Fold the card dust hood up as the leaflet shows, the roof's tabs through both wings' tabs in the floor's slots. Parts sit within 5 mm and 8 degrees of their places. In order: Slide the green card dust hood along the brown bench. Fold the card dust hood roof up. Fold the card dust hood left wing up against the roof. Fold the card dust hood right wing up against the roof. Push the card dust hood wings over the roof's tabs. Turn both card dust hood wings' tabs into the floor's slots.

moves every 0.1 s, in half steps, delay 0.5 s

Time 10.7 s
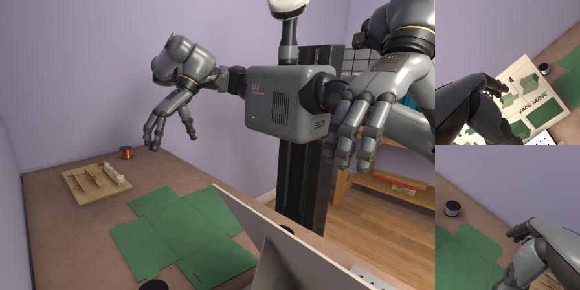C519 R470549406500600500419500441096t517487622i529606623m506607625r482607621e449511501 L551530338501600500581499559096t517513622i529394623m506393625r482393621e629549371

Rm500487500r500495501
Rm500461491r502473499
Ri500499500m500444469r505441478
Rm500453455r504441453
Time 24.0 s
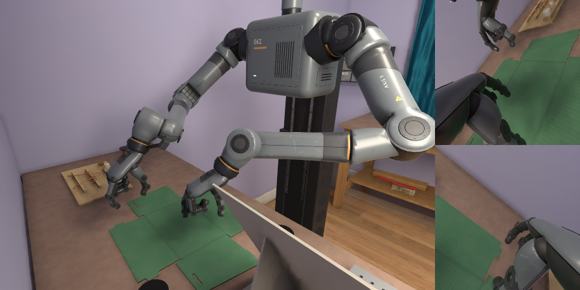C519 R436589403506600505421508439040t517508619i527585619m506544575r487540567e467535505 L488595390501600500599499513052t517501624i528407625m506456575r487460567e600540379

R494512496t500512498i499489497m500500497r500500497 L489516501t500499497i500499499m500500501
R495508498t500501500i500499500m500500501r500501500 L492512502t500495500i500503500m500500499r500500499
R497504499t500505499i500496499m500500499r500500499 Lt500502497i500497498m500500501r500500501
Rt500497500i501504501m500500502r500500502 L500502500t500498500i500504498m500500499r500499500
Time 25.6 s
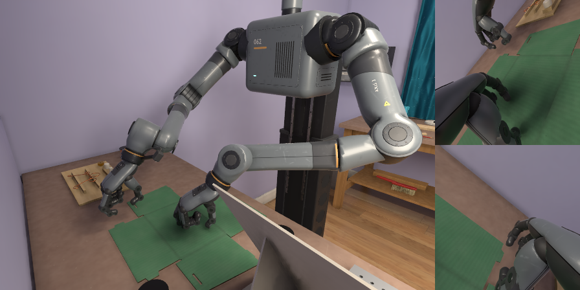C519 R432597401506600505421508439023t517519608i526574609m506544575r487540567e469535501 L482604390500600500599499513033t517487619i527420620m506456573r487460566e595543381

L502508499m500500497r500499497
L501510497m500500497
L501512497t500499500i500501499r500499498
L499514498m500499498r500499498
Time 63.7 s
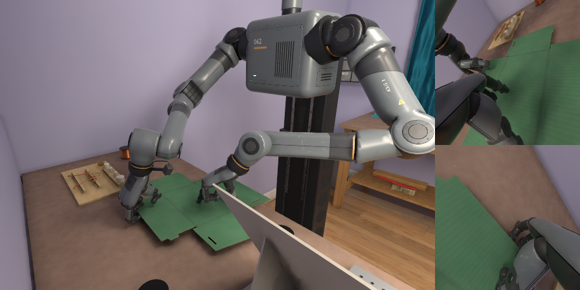C519 R445603409520586548430546446023t517519608i526574609m506544575r487540567e471531487 L497600410499600501599501487070t517513622i529396624m506456575r487459567e607542383

L499508498
L500508500
L500508500
R503500501 L502510499
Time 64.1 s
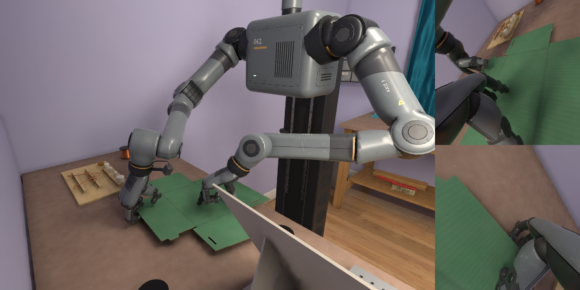C519 R445603409520586548430546446023t517519608i526574609m506544575r487540567e471531487 L497601410499600501599501487070t517513622i529396624m506456575r487459567e607542383

R503498501 L502510499i500498499
R503498501 L502510499
R503498501 L500508500
R501498502 L500510500
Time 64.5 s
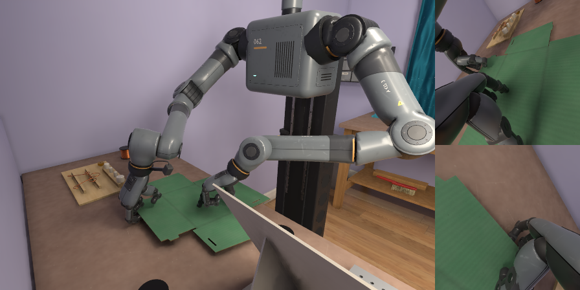C519 R445603409520585548430546446023t517519608i526574609m506544575r487540567e471531487 L497603410499600501599501487070t517513622i529396624m506456575r487459567e607542384

L501510497i500497499
R500496500i500498499
R502494499499500503500 Li500496499
R502492499497500504500i500497499 L502508499
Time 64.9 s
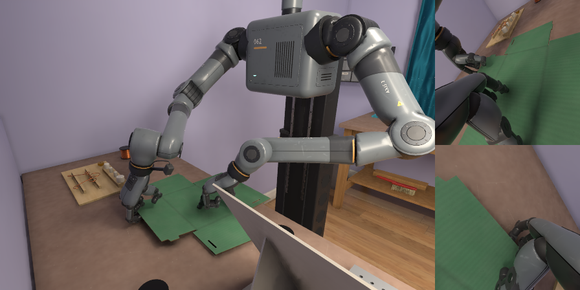C519 R445603410520585548430546446024t517519608i527575609m506544575r487540567e471531487 L497605410499600501599501487070t517513622i529396624m506456575r487459567e607543384

R503490501497500504500
R504486503496500505500
R505484502496498505500i500497499
R506484504496500505500i500496499
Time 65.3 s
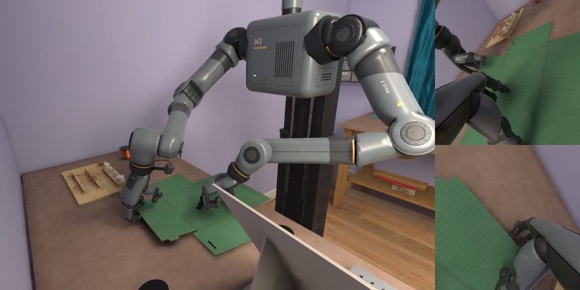C519 R445603410520586548429546446024t517519608i527575609m506544575r487540567e471531487 L497605410498600501599502487071t517513622i529395624m506456575r487459567e607543384

R508484503496500505500
R509484504496500506500 Lt501499500
R508482507495500507500
R508484507494498505500
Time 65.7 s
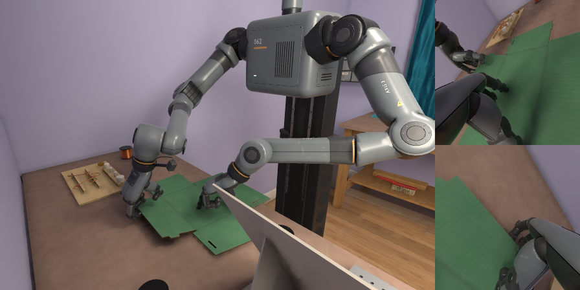C519 R446600410517587546428543445024t517519608i527575609m506544575r487540567e470532490 L497605410498600501599502486071t517513622i529394624m506456575r487459567e607543384

R508484507496500505500i500496499
R511484508496500506500e491498518 Lt500499500
R511484508496500506500 Lt500500499
R511486508496500506500i500496499 Lt500502499i500499500
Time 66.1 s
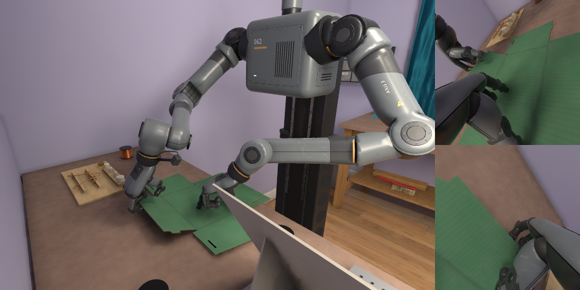C519 R447597411513589543426538444024t517519608i527575609m506544575r487540567e469533493 L497605410498600501599502486071t517513622i529394624m506456575r487459567e608543384

R512488505496500505500 Lt500504498
R509492504497498504500
R504494503
R503498501498500501500 Lt500502499
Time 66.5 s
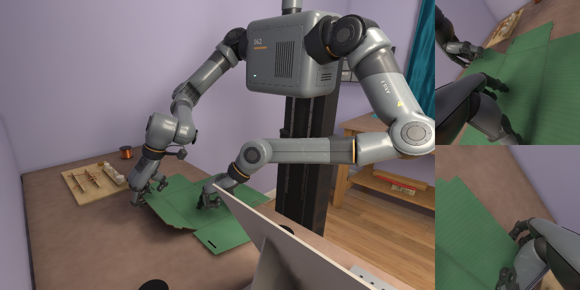C519 R449594413509591540425532443023t517519608i526574609m506544575r487540567e468533498 L497605410498600501599502486070t517512621i529394624m506456575r487459567e608543384

hold
R502500499500500500500
hold
R500498500 Lt500498502
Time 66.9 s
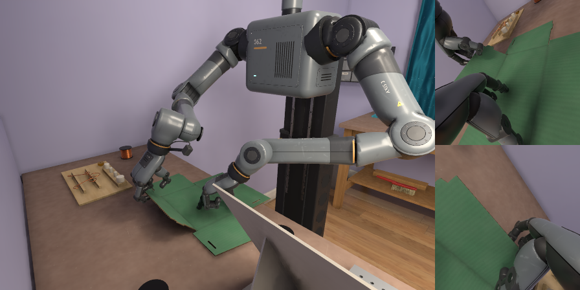C519 R451592414506592538424529442023t517519608i526573609m506544575r487540567e467533501 L497605410498600501599502486073t517515620i529395624m506456575r487459567e608543384

R503496501i500498499 Lt500497503
R504494503499500503500 Lt500496502
R506494504496500505500
R510492506496498505500 Lt500495502
R512490510496498505500 Lt500495502
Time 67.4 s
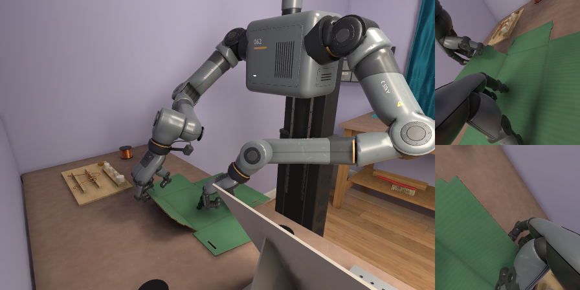C519 R451592414506593537424528442023t517519608i526573609m506544575r487540567e467534502 L497605410498600501599502486074t517517619i529395624m506456575r487459567e608543384

R514488511494500505500
R515490512491502505500 Lt501495502
R515490512491502505500
R515490512490500503500 L499508498t501495502
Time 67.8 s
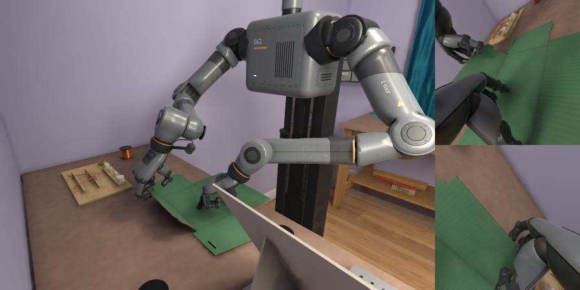C519 R452591415504593536423525441023t517519608i526574609m506544575r487540567e467534503 L497605410498600501599502486073t517515621i529394624m506456575r487459567e608543384

R516492514490500503500i500498499
R516494514490502503500
R518496513489502501500 Lt501495502i500500499
R515496512489500501500
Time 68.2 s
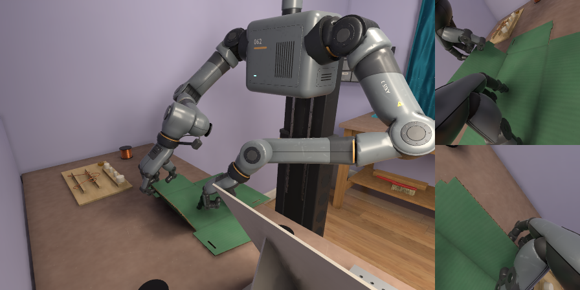C519 R455588417501595531422520441023t517519608i526574609m506544575r487540567e467535507 L497605410499600501599502486072t517514621i529394624m506456575r487459567e608543384

R514496511492500502500 Lt501494502
R514498511492500502500
R512500510492500502500
R511500508494500501500
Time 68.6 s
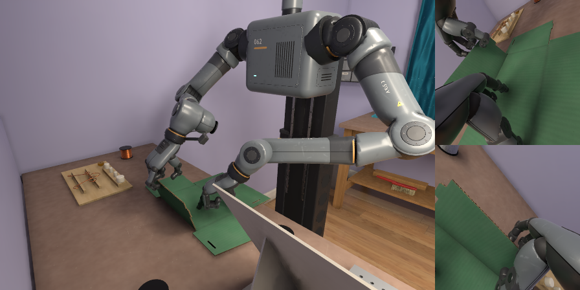C519 R458587420499597524421514440023t517519608i526574609m506544575r487540567e468537513 L497605410499600501599502486072t517513622i529395624m506456575r487459567e607543384

R507500505
R504500503 Li500497499
hold
hold
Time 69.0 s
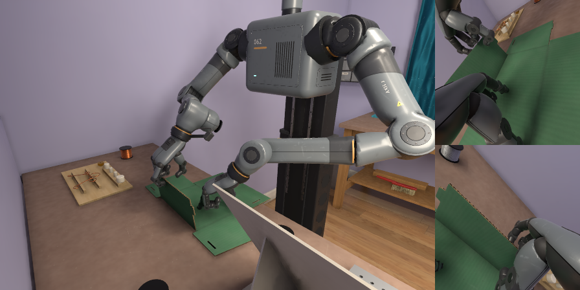C519 R461586422498599517421509439023t517519608i526574609m506544575r487540567e469538519 L497605410499600501599501486070t517513622i529396624m506456575r487459567e607543384

R502500504498500501500 Lt500495501
R505500504496500502500
R508500507494500501500
R512500510494500501500e500498518
R514502511495500503500
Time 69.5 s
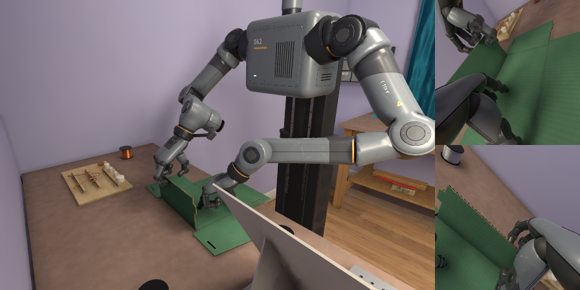C519 R463586423498599515421507439023t517519608i526574609m506544575r487540567e470538521 L497605410499600501599501486071t517513622i529395624m506456575r487459567e607543384

R514502511496500505500 Lt501495502
R514504511496500505500
R512504510497500504500 Li500499500
R510502506499500503500 Li500501500
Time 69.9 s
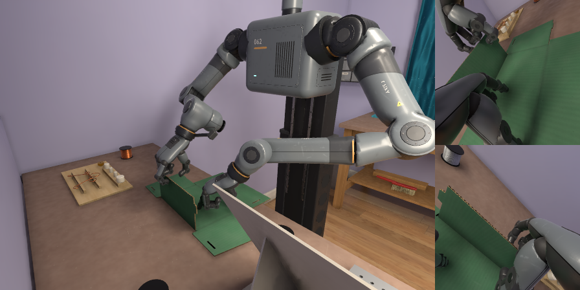C519 R464586424497599513421505439023t517519608i526574609m506544575r487540567e471539523 L497605410499600501599501486071t517512622i529394624m506456575r487459567e607543384

R507500505 Lt501496501i500501500
R505500502
hold
R495500496
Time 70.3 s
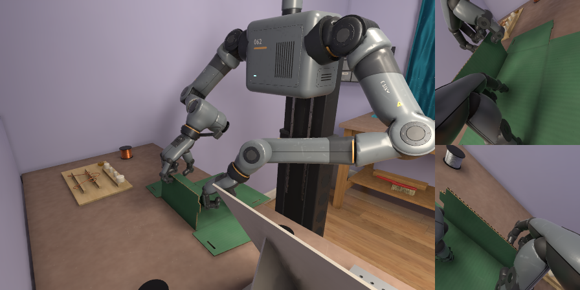C519 R467587426494599509420501439023t517519608i526574609m506544575r487540567e471539526 L497605410499600501599501486071t517512622i529394624m506456575r487459567e607543384

R489500492501500497500 Li500502501
R484498490503500496500
R480496488504500495500 Li500503501
R478498484506498495500i500498500
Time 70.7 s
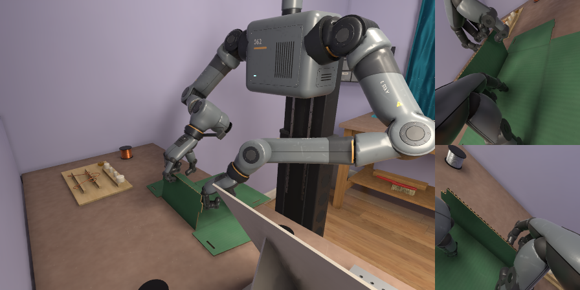C519 R468587427493599508420500439023t517519608i526574609m506544575r487540567e472539527 L497605410499600501599501486071t517513622i529394623m506456575r487459567e607543384

R477498482509498495500
R477496481
R476496479 Li500503500
R485490479496500500500i500499500 Li500504501
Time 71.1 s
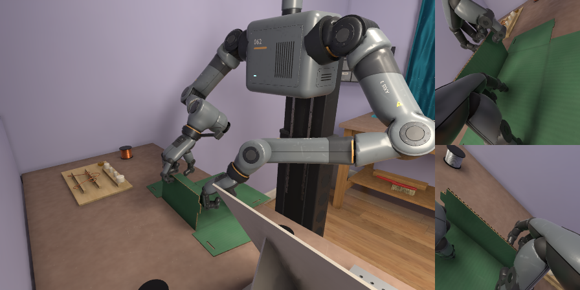C519 R466587426495599509420501440023t517519608i526573609m506544575r487540567e472539526 L497605410500600501599500486071t517513622i529394623m506456575r487459567e607543384

R499486480493502499500e496496493 Li500505501
R508486480490502498500e497498495 Li499507502
R508486480490500498500i500501500 Lt500495501i499508503
R508486480490500498500 Lt500494501i499509503
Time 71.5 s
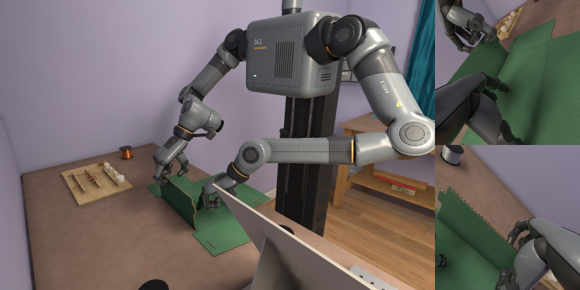C519 R462586423497599514421507439023t517519608i526573609m506544575r487540567e470538521 L497605410500600501599500486071t517513622i529394623m506456575r487459567e607543384

R510484479488500499500 Li499510502
R510486479489500501500 Li499510502
R509490482491500500500 Li499509502
R503494489 Lt500498500i499508502
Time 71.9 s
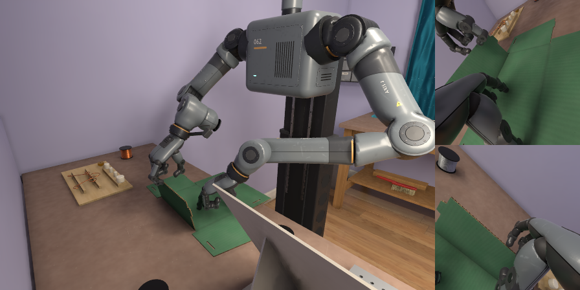C519 R461584418498599510421505439022t517519608i526573609m506544575r487540567e469537519 L497605410500600501599500487070t517513622i529396623m506456575r487459567e607543384

R500498496 Li499508502
R499500498 Li499508502
hold
hold
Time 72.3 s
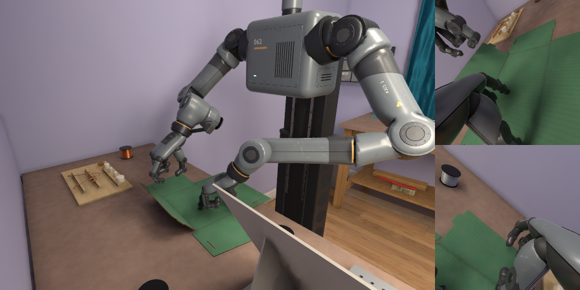C519 R463581414499600502421501439023t517519608i526573609m506544575r487540567e470538518 L497605410499600501599501487065t517510622i528400625m506456575r487459567e607543384

Lt501497501
Li500506501
Li500505501
Lt501498500i500504500
Li500503500
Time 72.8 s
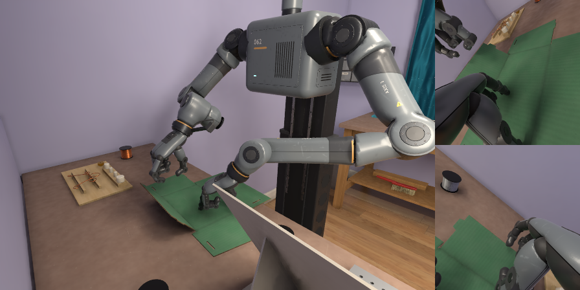C519 R463580412499600500421499439023t517519608i526573609m506544575r487540567e470538517 L497605410499600501599502487064t517510622i528402626m506456575r487459567e607543384

Rt500498504i500505506m500500505r500500501
Rt499489512i501515514m500504522r500498515 Lt501497501
Rt499477515i502526514m500526543r500511540
Rt500473510i502523508m500551544r497550552 Li500505501
Rm500558526r495566537 Li500506501
Rt501491499i501506499m500533507r495554513
Rt500496499m500518499 Li499507501
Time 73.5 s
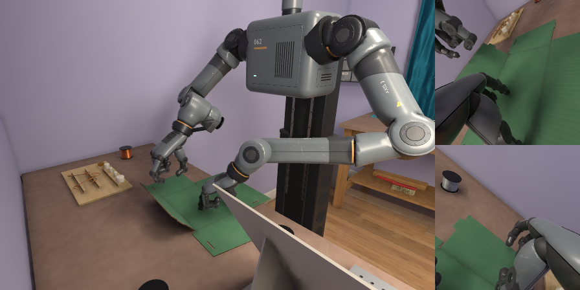C519 R463580412499600500421499439024t517519608i526575611m506544576r487540567e470538517 L497605410499600501599501487065t517510622i528401625m506456575r487459567e607543384

Rr499508498 Li499507502
Lt500498500i499508502
Li499508502
hold
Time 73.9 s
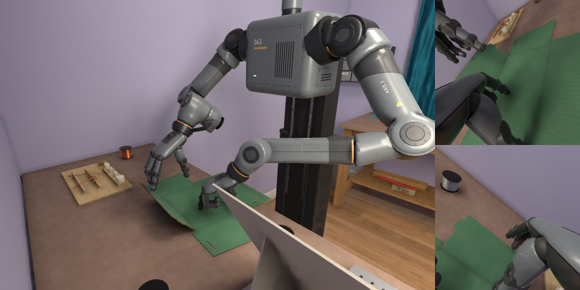C519 R463580412499600500421499439093t517490623i529603624m506597626r483592623e470538517 L497605410499600501599501487064t517510622i528402625m506456575r487459567e607543384

hold
hold
hold
Lt501498500
Li500506501
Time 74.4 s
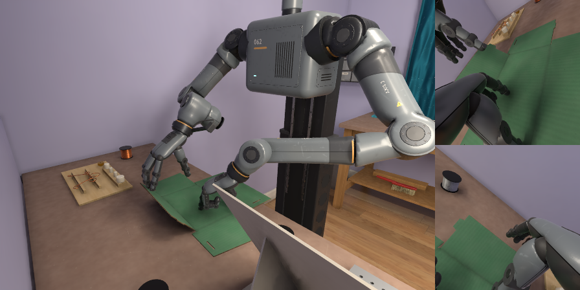C519 R463580412499600500421499439096t517487622i529606624m506607625r482607621e470538517 L497605410499600501599502487064t517510622i528403626m506456575r487459567e607543384

R496500497499500498500t500502501i500499501r500499500
R488500495502500495500t500506502i500497501m500498500
R480502492503502492500t500502501i500499501m500497500r500498500 Li500505501
R474502489503502489500
R472504490505502488500t500501500i500498501m500498500r500497500
R469502489505500488500t500504501m500501500
R469502489505500488500t500501501i500501500m500500499r500499500
R471504488504502487500t500501500i500499500m500500499r500497500
R473506487505502484500t500509502i500495501m500497500r500495500 Li499504501
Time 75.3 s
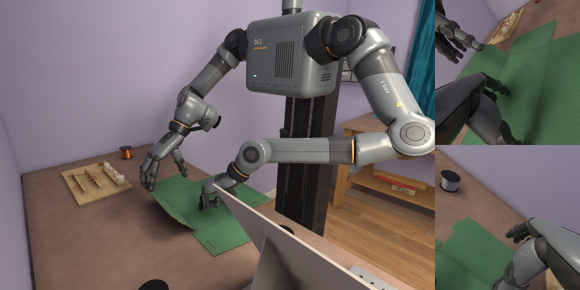C519 R462580412502600501421502439096t517490623i529604624m506606625r482606621e469538516 L497605410499600501599502487064t517510621i528403626m506456575r487459567e607543384

R474506489505502484500t500501500i500498500m500496500r500497500
R475506490506502486500t500504500i500500499m500494501r500495500
R478508491508502485500i500503498m500494500r500497500
R480508492507502483500t500503499i500503498m500495500r500495500e490484476 Li499503500
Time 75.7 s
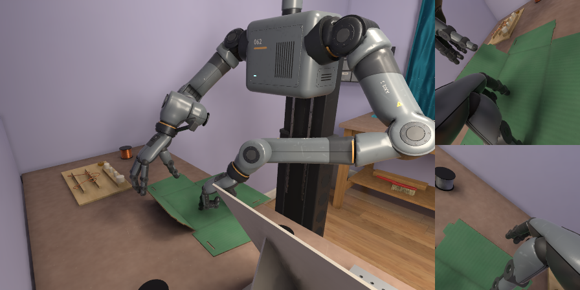C519 R456580409510599504421511440094t517492623i529602625m506605625r482603621e468536513 L497605410499600501599502487064t517510621i528402626m506456575r487459567e607543384

R485506492506502481500t500503500i500504498m500495500
R485506492507502483500t500504500i500500498m500495500r500495500 Li500502500
R487510493507502483500t500502500i500501499m500499500r500499500 Lt500498501i500503501
R489510497505502484500t500510501i500502500m500498500
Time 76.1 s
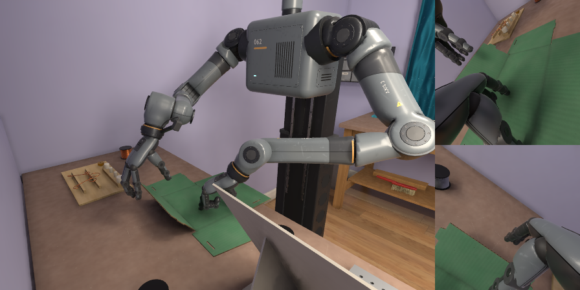C519 R450581407523597509422524442084t517496624i528595627m506600624r483598621e466534508 L497605410499600501599501487064t517510621i528402626m506456575r487459567e607543384

R493512499505502484500t500502500i500504499m500497500r500496500 Li500504501
R496512500508502485500t500503500i500497499m500491500r500495500
R500514500509500487500i499493499m500495500r500495500
R503516501509500487500t500505499i499492499m500493500r501493500
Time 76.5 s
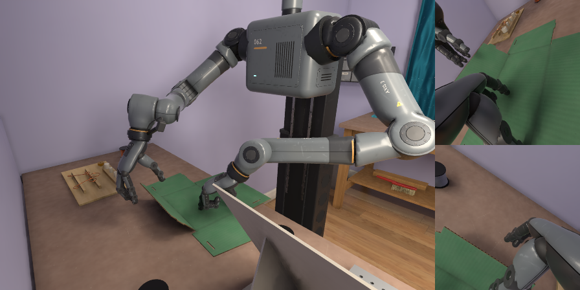C519 R448583406534593513425536445077t517500624i528594627m506595625r483594621e465531502 L497605410499600501599501487064t517510621i528402625m506456575r487459567e607543384

R505516502510500488500t500509499i499491499m500495500
R506516504508500489500t500510500i499490500m500492500r501492500 Lt500499500
R511516508508500489500t500509500i499488500m500495500
R512514510508500489500i499488500m500495500r501492500
